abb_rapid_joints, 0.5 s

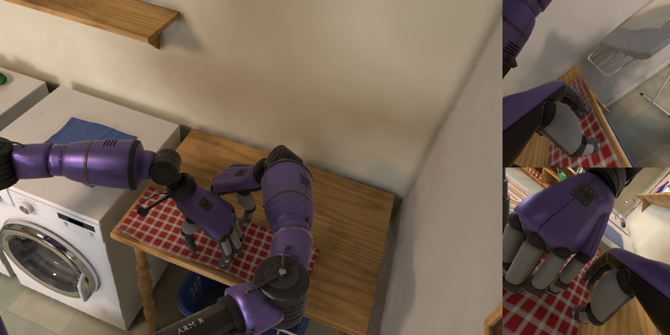R joints 96 44 -99 65 130 -72 -78, 857 -401 34, 0 -1 -100, 0 100 -1, 80, tips 26 28 218, 37 135 220, 7 135 220, -22 136 212, -48 139 191. L joints 87 -17 -85 53 94 -56 -25, 688 -401 36, 0 -1 -100, 0 100 -1, 80, tips 26 -29 218, 37 -135 220, 7 -135 219, -22 -136 213, -48 -140 192. Torso joints 382. Camera -43 -713 1222, 68 19 -70, 36 -93 9
T_ROB_R: MoveAbsJ [96.1,44.0,-99.1,64.7,130.2,-71.7,-77.9], vmax, fine, tool0;
T_ROB_R: g_MoveTo 80.2;
T_ROB_R: Set_thumb [26.2,28.4,218.0];
T_ROB_R: Set_index [36.8,134.9,219.6];
T_ROB_R: Set_middle [7.0,134.8,219.6];
T_ROB_R: Set_ring [-22.2,136.1,212.4];
T_ROB_R: Set_little [-47.9,139.2,191.3];
T_ROB_L: MoveAbsJ [87.2,-17.2,-84.9,52.9,93.6,-56.5,-24.7], vmax, fine, tool0;
T_ROB_L: g_MoveTo 79.8;
T_ROB_L: Set_thumb [26.4,-29.0,217.9];
T_ROB_L: Set_index [37.0,-135.1,219.5];
T_ROB_L: Set_middle [7.3,-134.9,219.0];
T_ROB_L: Set_ring [-22.0,-136.0,213.2];
T_ROB_L: Set_little [-48.0,-139.6,191.5];
Set_torso [381.6];

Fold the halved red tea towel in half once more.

T_ROB_R: MoveAbsJ [94.9,43.8,-98.8,64.2,130.0,-71.3,-78.6], vmax, fine, tool0;
T_ROB_R: Set_thumb [26.2,28.3,218.0];
T_ROB_R: Set_ring [-22.2,136.2,212.4];
T_ROB_R: Set_little [-47.9,139.3,191.3];
T_ROB_L: MoveAbsJ [86.1,-17.5,-85.1,52.1,93.2,-56.0,-25.4], vmax, fine, tool0;
T_ROB_L: Set_middle [7.3,-134.6,219.0];
T_ROB_L: Set_ring [-22.0,-136.1,213.2];
T_ROB_L: Set_little [-48.0,-139.8,191.5];
